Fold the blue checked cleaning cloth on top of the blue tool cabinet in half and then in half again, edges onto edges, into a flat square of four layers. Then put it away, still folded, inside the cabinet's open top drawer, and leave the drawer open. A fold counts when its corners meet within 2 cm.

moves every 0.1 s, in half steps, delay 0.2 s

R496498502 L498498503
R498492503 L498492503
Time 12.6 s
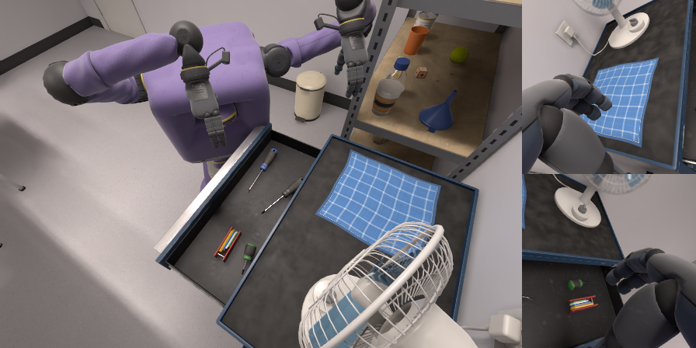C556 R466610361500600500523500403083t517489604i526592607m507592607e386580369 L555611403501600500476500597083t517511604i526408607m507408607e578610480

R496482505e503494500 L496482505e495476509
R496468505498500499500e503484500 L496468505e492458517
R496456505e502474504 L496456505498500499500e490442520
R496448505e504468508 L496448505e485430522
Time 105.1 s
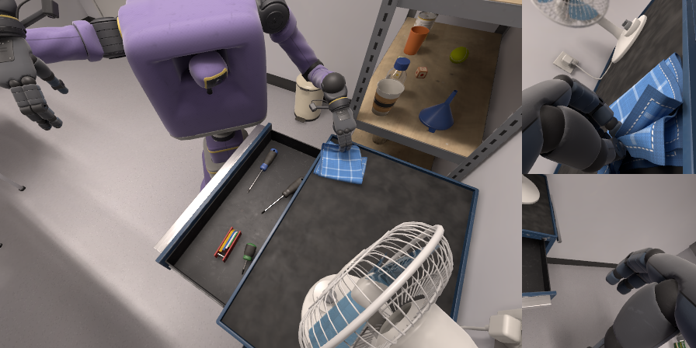C556 R395574344500600500523500403083t517489604i526592607m507592607e327567387 L560656380528590466496537593000t517468606i526454608m507454608e545655485

hold
hold
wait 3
L496486489500502500500e503502477
L493474474e509500456
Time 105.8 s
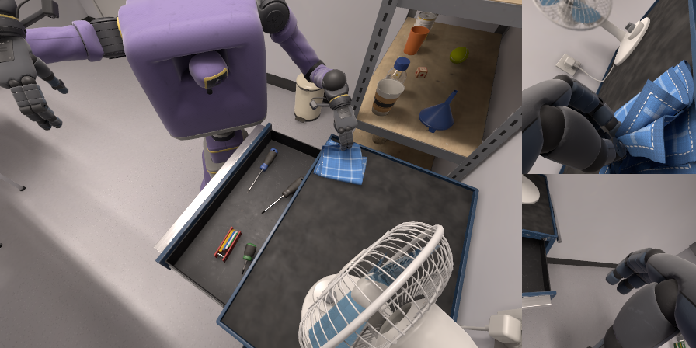C556 R395574344500600500523500403083t517489604i526592607m507592607e327567387 L560653379528590466496537593000t517468606i526454608m507454608e546654483

L487466462502504501500e516494441
L485462455503504500500
L484464449501504498500
L482470445500506500500
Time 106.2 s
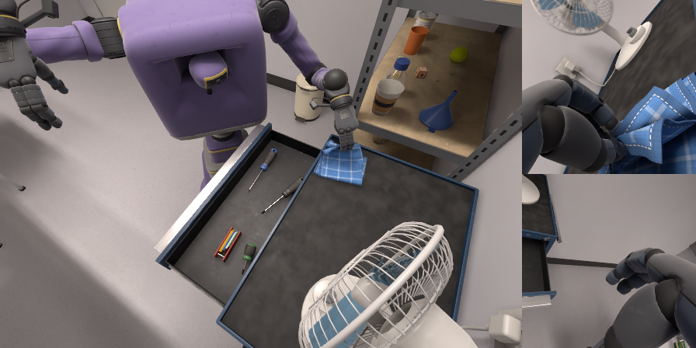C556 R395574344500600500523500403083t517489604i526592607m507592607e327567387 L558649374527590466497536593000t517468606i526454608m507454608e548654475

L480480441502510501500
L481490440503510500500
L483496438502510501500
L481498440502510501500
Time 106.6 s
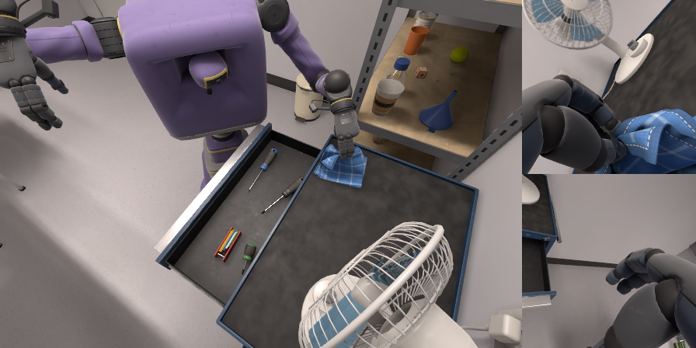C556 R395574344500600500523500403083t517489604i526592607m507592607e327567387 L554643360525591466503534594000t517468606i526454608m507454608e550650457

L486500450500510500500
L488498463500508500500
L494498482
hold
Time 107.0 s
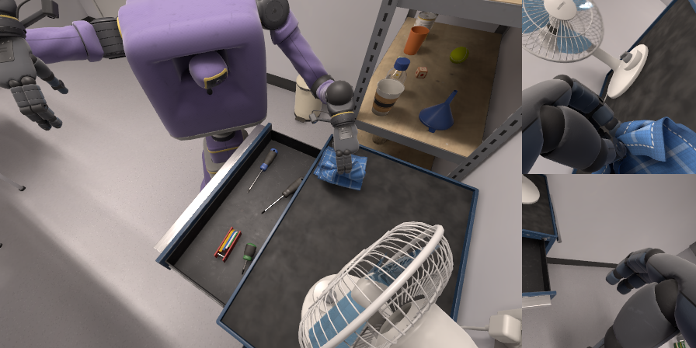C556 R395574343500600500523500403083t517489604i526592607m507592607e327567387 L550643348523591466509533594000t517468606i526454608m507454608e549649449

hold
hold
Le489504494
Le470516486
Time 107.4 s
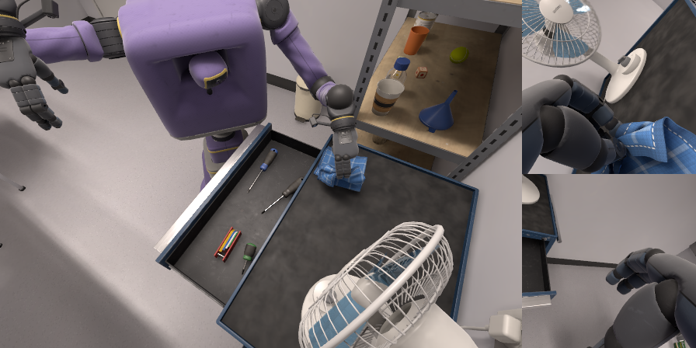C556 R395574344500600500523500403083t517489604i526592607m507592607e327567387 L549643346522591465511533594000t517468606i526454608m507454608e549648446

L499496502e453524478
L500496500e449524475
Le446520475
Le444518474
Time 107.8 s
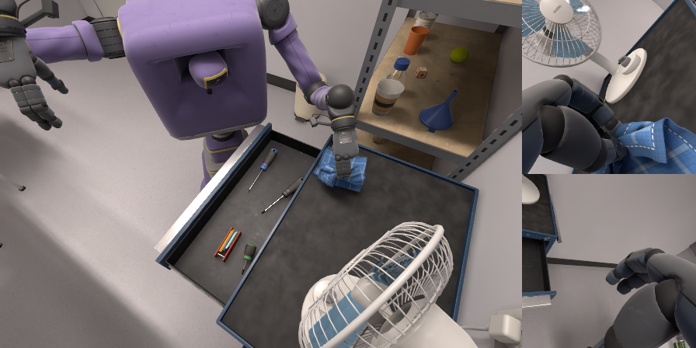C556 R395574344500600500523500403083t517489604i526592607m507592607e327567387 L549643346522591465511533594000t517468606i526454608m507454608e543651444

L500496503e444516474
Le460510479
hold
hold
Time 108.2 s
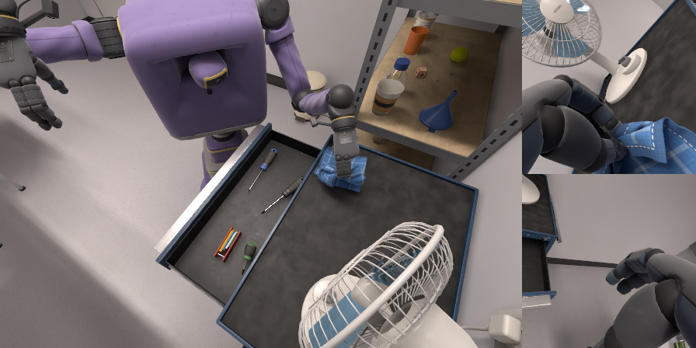C556 R395574344500600500523500403083t517489604i526592607m507592607e327567387 L549643346521591465511533594000t517468606i526454608m507454608e532655439

hold
L504482511
L508464519501500498500
L513456528
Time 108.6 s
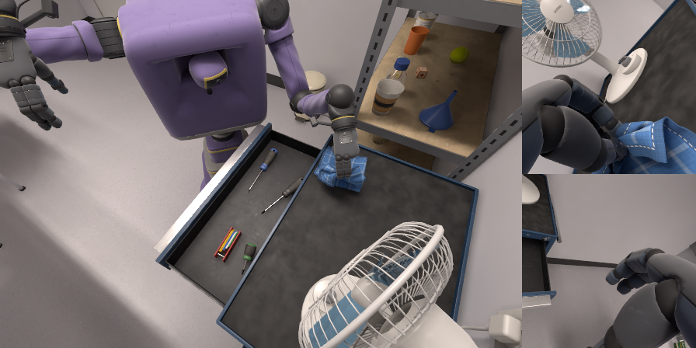C556 R395574344500600500523500403083t517489604i526592607m507592607e327567387 L549643346521591466511533594000t517468606i526454608m507454608e530656438

L517460536503498500500
L521482545
L523506551
L524522554e501520544
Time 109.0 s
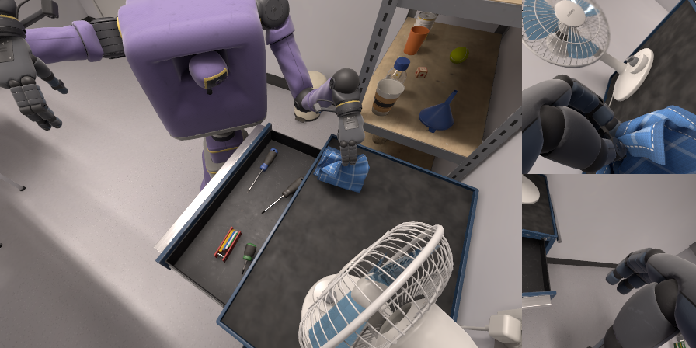C556 R395574344500600500523500403083t517489604i526592607m507592607e327567387 L553635352523592467510531594000t517468606i526454608m507454608e534654437

L522526553e497520546
L517528544e497518543
L516530538e496516540
L514532531e492514537
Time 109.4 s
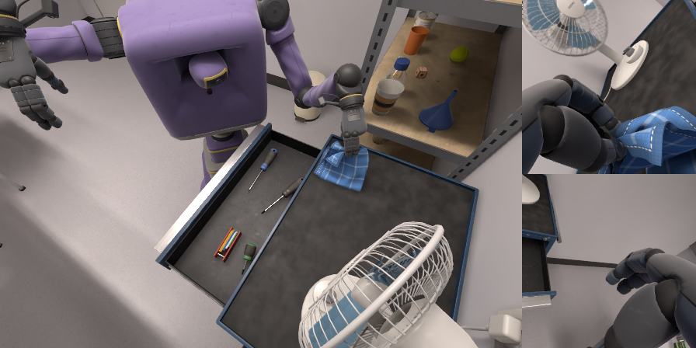C556 R395574344500600500523500403083t517489604i526592607m507592607e327567387 L558640363522592467510531594000t517468606i526454608m507454608e535657446

L512532527
L509530525
L508526522
L504516514
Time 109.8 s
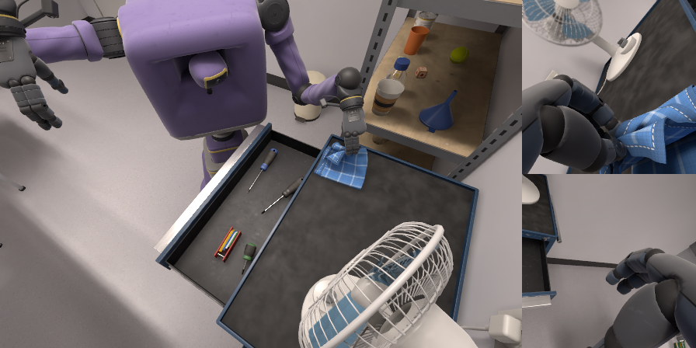C556 R395574344500600500523500403083t517489604i526592607m507592607e327567387 L561648370522592467510531595000t517468606i526454608m507454608e533661457

L501504506
hold
hold
hold
hold
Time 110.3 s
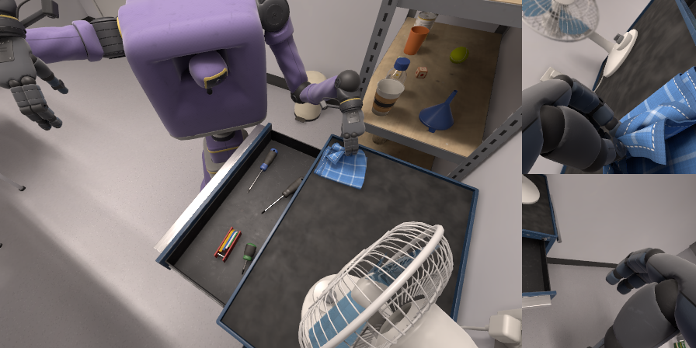C556 R395574344500600500523500403083t517489604i526592607m507592607e327567387 L561651371522592467510531595000t517468606i526454608m507454608e532662459

L493486489
L487472474
L484462462
L481458457500502500500
L477458451499504502500
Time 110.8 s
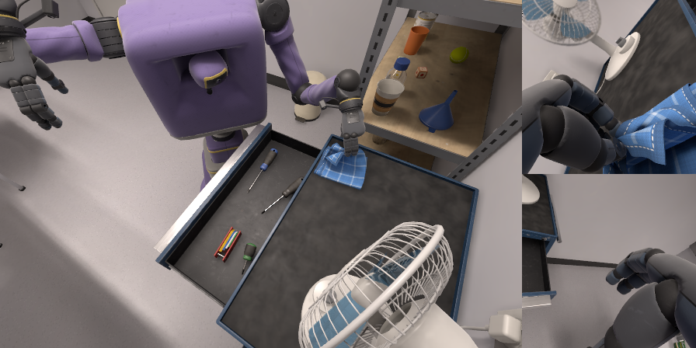C556 R395574344500600500523500403083t517489604i526592607m507592607e327567387 L559646366522592468510531595000t517468606i526454608m507454608e533660453

L476462450498506503500
L475468447495510506500
L476474446494512511500e494478447
L475476445494516511500e491478447
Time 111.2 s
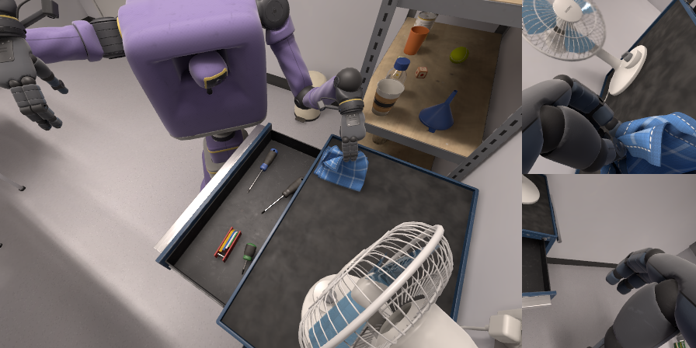C556 R395574344500600500523500403083t517489604i526592607m507592607e327567387 L554639356520592466513532594000t517468606i526454608m507454608e534656444

L476480450493516509500
L489494479493512505500
L503508512
L514516534497502498500
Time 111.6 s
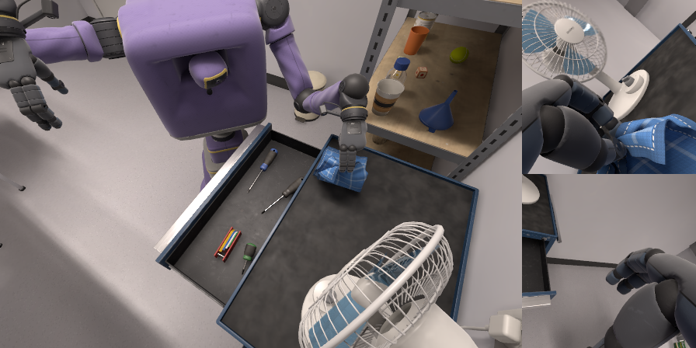C556 R395574343500600500523500403083t517489604i526592607m507592607e327567387 L549635345508591460521538590000t517468606i526454608m507454608e533652434

L518520542498502496500
L518522542499500494500
L516522538502498494500
L513524536504496495500
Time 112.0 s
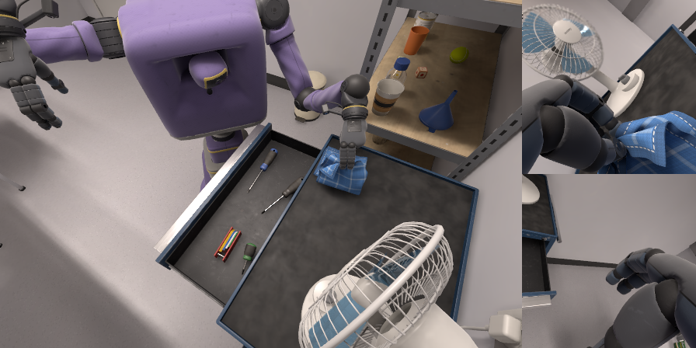C556 R395574344500600500523500403083t517489604i526592607m507592607e327567387 L552639351510591459523538589000t517468606i526454608m507454608e534655440

L514522534504496495500
L514522534502496494500
L512524533504496495500
L512524530502496497500
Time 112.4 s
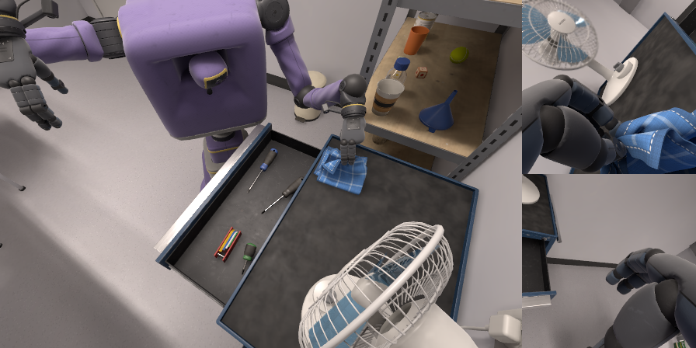C556 R395574344500600500523500403083t517489604i526592607m507592607e327567387 L555644359515591461522535591000t517468606i526454608m507454608e534658447

L510520526502496497500
L505510517
hold
L500498503
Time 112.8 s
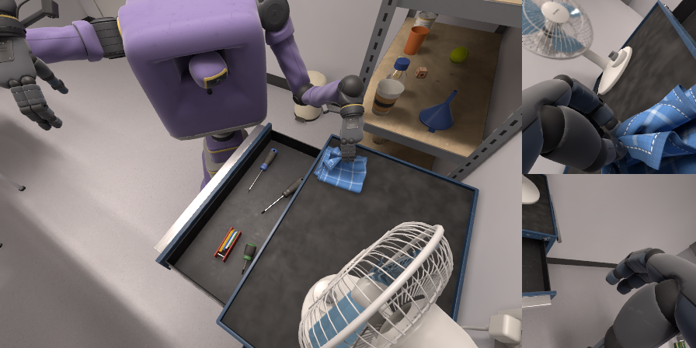C556 R395574344500600500523500403083t517489604i526592607m507592607e327567387 L558650364518591463520533592000t517468606i526454608m507454608e534660455

hold
L500496500
L494486488502500504500
L488474473504502508500
L482462458506502512500e507476437
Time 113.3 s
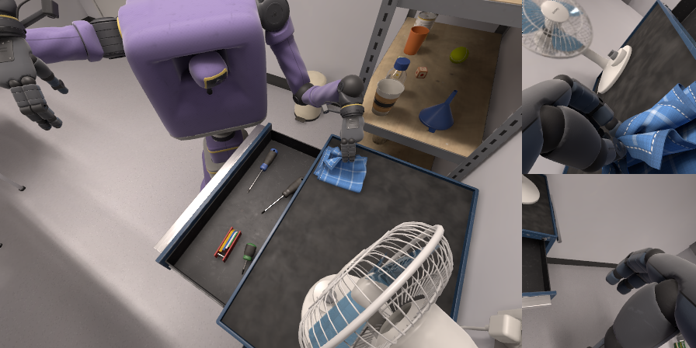C556 R395574344500600500523500403083t517489604i526592607m507592607e327567387 L558649364518591464520533592000t517468606i526454608m507454608e534660455

L478456450507504513500e504468427
L473464443507504513500
L473476441506504512500
L475496442504502508500
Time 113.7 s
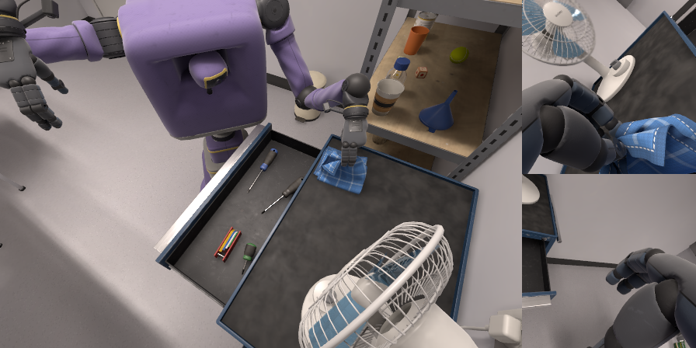C556 R395574343500600500523500403083t517489604i526592607m507592607e327567387 L554642354509594468520530593000t517468606i526454608m507454608e535655443

L475512445500500503500
L476524450
L477528454
L480526464
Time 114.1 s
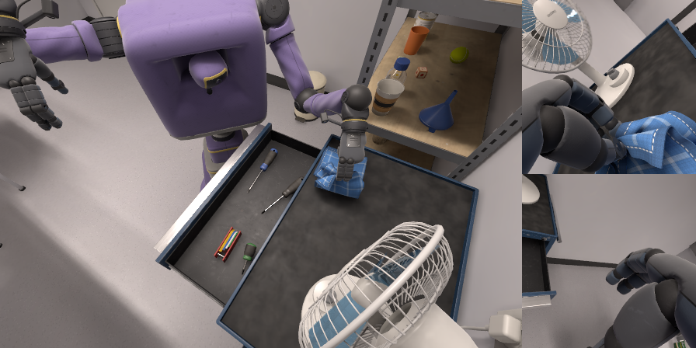C556 R395574344500600500523500403083t517489604i526592607m507592607e327567387 L548643341504595470519529594000t517468606i526454608m507454608e534650432

L487522477497500498500e497502498
L501508508494500495500e518508522
L516496538493500492500e526512538
L520490552493502492500
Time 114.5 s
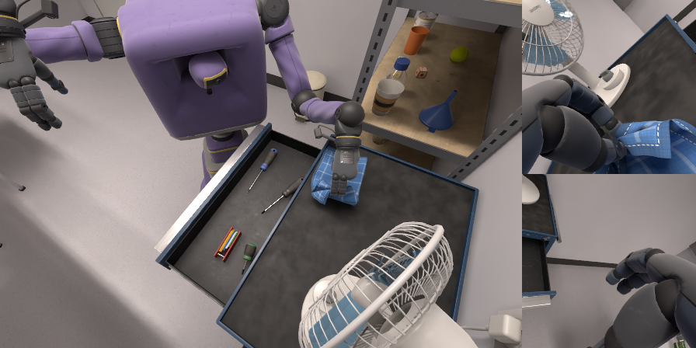C556 R395574343500600500523500403083t517489604i526592607m507592607e327567387 L544648334505595469520530593000t517468606i526454608m507454608e531650429

L519492550495502493500
L520494546495500493500
L518496545495500493500
L516498541498498496500
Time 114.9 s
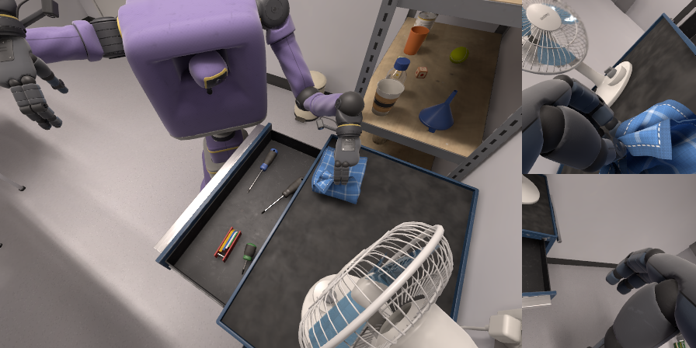C556 R395574344500600500523500403083t517489604i526592607m507592607e327567387 L548647344510593464522533592000t517468606i526454608m507454608e535653439

L515498540501498496500
L514498537500498497500
L514500537500498497500
L516502538500496497500
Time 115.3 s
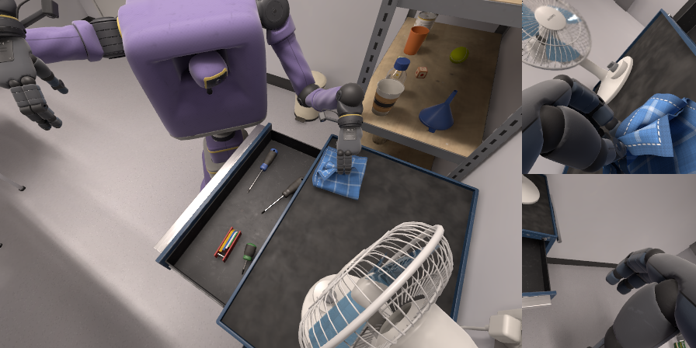C556 R395574344500600500523500403083t517489604i526592607m507592607e327567387 L552647353514592463522533592000t517468606i526454608m507454608e537656446

L514502537500496497500
L513502536500498497500
L512502533500498497500
L510500520
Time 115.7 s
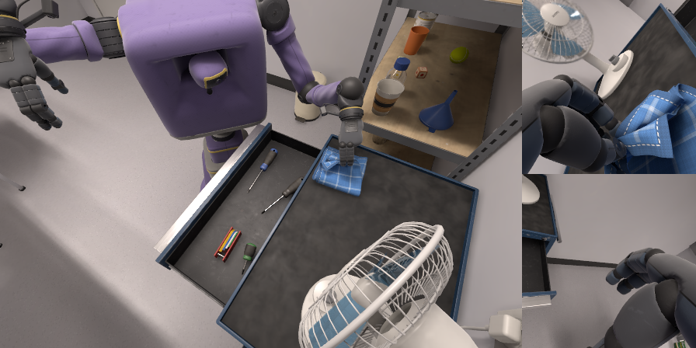C556 R395574344500600500523500403083t517489604i526592607m507592607e327567387 L556648361517591463521533592000t517468606i526454608m507454608e539658455

L502498507
hold
hold
hold
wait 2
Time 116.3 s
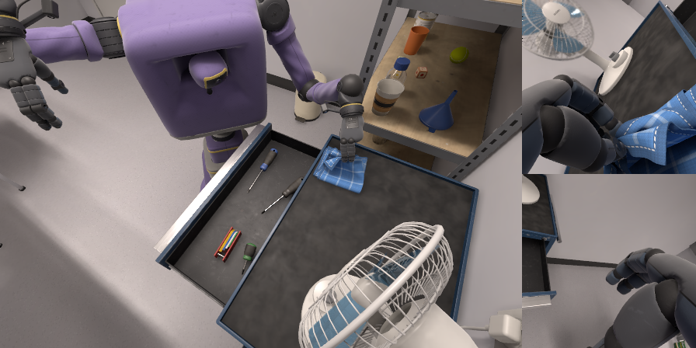C556 R395574344500600500523500403083t517489604i526592607m507592607e327567387 L557648363518591463520533592000t517468606i526454608m507454608e539658457

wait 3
L504506511502496501500e490506503
L508516522502490504500
L510520526502488504500
L510522526502488504500
L511520524502492504500
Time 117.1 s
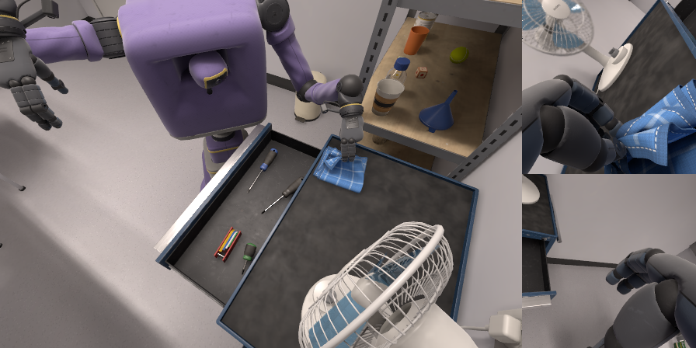C556 R395574344500600500523500403083t517489604i526592607m507592607e327567387 L558650365518592465516533593000t517468606i526454608m507454608e537659458

L510518523502494504500
L510516520
L508516519
L508516519
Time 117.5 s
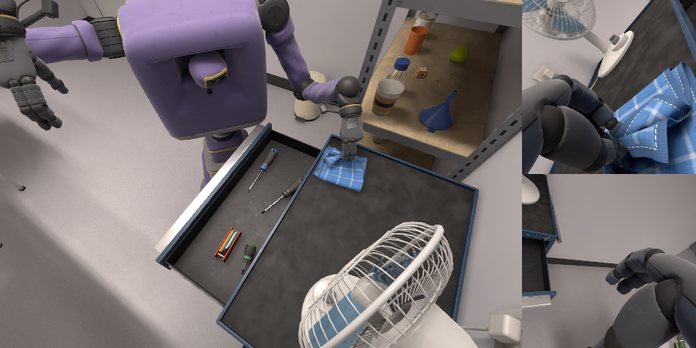C556 R395574344500600500523500403083t517489604i526592607m507592607e327567387 L560655371517593467509531595000t517468606i526454608m507454608e535661463

L508514519
L506508512
hold
L499498502
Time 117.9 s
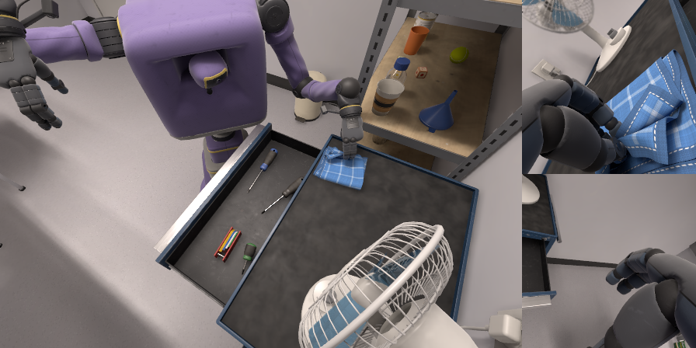C556 R395574344500600500523500403083t517489604i526592607m507592607e327567387 L562659374517593468508531595000t517468606i526454608m507454608e534662468

hold
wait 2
L495482491
L490466480
L486454469
